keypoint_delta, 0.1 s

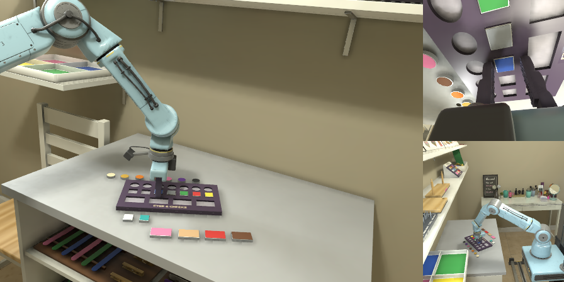R -103 452 837, 0 100 0, 7 0 -100, 33. Camera 478, 4 34 94, 99 -10 0

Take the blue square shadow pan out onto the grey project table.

R500500499504500467499500533
